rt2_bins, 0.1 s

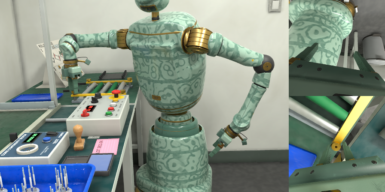R 489 -249 822, 0 0 -100, 13 99 0, 33. L 28 258 485, 23 -59 -78, 93 37 -1, 110. Base. Camera 1315 1020 1165, -70 -67 -25, -68 73 -4

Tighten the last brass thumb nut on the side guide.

0 128 128 128 128 128 129 212 128 128 128 128 128 128 0 128 128 128
